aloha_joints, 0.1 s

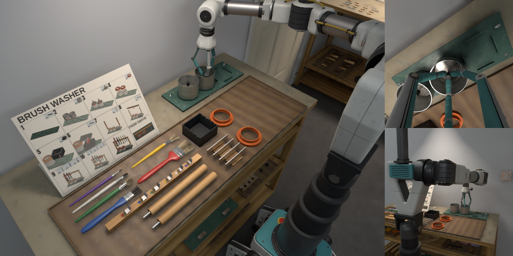R joints 83 21 -86 46 -96 85 -3, 705 -133 73, 0 0 -100, -88 -47 0, 8, tips 0 -12 199, 9 5 198, -8 4 198. Torso joints 385. Base. Camera -28 704 851, 48 -50 -72, -71 -71 2
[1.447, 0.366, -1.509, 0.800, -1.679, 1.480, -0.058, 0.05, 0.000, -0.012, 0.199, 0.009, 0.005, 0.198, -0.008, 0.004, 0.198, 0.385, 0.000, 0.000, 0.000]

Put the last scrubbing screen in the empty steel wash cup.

[1.447, 0.369, -1.509, 0.806, -1.679, 1.479, -0.055, 0.03, 0.000, -0.013, 0.199, 0.010, 0.005, 0.198, -0.009, 0.004, 0.198, 0.385, 0.000, 0.000, 0.000]
